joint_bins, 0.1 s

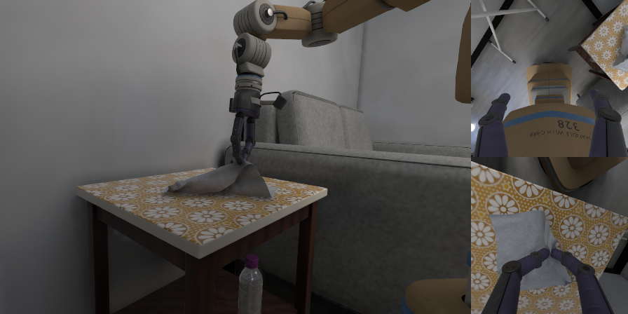R joints 117 84 -115 117 -74 0 63, 319 -455 585, 7 11 -99, 52 85 13, 0, tips 0 -8 146, 0 9 147. L joints 170 -11 -104 83 -66 70 -79, 284 -10 919, 0 0 -100, 0 -100 0, 126, tips 0 75 146, 0 -74 147. Torso joints 209. Camera 386 98 650, -9 -99 -11, -100 9 3

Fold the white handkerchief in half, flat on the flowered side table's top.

128 140 129 130 129 128 127 0 128 128 128 128 128 128 128 128 128 128 128 128 128 255 128 128 128 128 128 128 128
